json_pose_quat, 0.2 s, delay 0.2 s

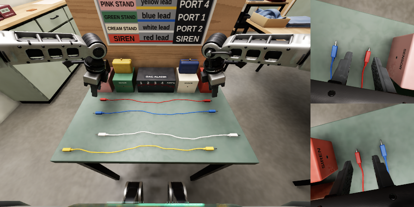R 486 -259 90, -1 -34 -94, -100 2 0, 36. L 490 268 89, 0 34 -94, 100 -1 0, 36. Base. Head 0 50. Camera 117 0 449, 64 0 -77, 0 -100 0
{"right": {"position": [0.486, -0.259, 0.090], "rotation": [0.125, 0.691, -0.702, 0.122], "gripper": 0.036}, "left": {"position": [0.490, 0.268, 0.089], "rotation": [0.124, -0.698, -0.694, -0.123], "gripper": 0.036}, "base": [0.000, 0.000, 0.000], "head": [0.001, 0.879]}

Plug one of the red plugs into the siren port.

{"right": {"position": [0.494, -0.263, 0.061], "rotation": [0.124, 0.691, -0.702, 0.122]}, "left": {"position": [0.498, 0.270, 0.062], "rotation": [0.121, -0.698, -0.695, -0.126]}}
